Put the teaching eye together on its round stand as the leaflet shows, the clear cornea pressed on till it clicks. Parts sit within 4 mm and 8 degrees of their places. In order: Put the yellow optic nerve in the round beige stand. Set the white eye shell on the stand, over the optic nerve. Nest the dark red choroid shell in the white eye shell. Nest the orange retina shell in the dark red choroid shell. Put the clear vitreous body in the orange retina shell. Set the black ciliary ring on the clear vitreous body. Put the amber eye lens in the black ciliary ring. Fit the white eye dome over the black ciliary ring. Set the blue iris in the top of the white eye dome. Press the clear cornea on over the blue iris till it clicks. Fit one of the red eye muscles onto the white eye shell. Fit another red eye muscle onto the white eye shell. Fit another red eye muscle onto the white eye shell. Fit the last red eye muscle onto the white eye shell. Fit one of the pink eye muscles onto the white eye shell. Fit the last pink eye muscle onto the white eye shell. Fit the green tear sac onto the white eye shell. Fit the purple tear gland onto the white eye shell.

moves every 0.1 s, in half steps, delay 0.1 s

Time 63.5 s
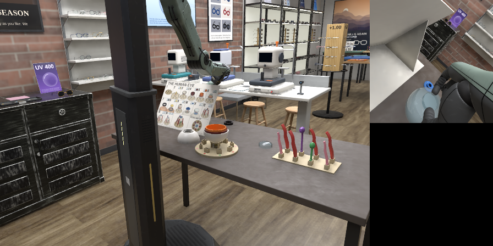C516 R530600694498600502415497552018t522530629i523581631m508552579r486549571e517522611

hold
hold
R523486482498510500500m500501499r500501499
R547474462498520500500
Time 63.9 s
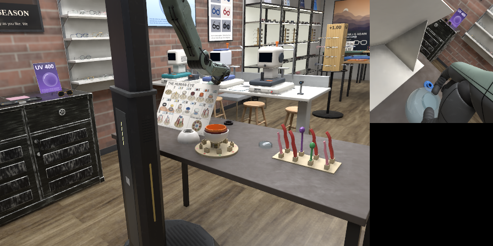C516 R530601694497600502415497552018t523530629i524581631m508553577r486550568e517522611

R564470448499526502500
R574472439497530503500
R577474433497532503500
R573476427497532503500
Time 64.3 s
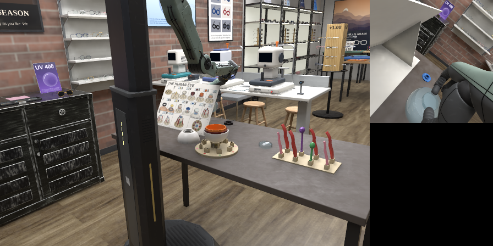C516 R545594682496600501429496570019t523530629i524581631m508554576r486551568e518528597

R569476424497532503500
R563478419495532503500
R558480414495530503500
R553482412497530503500
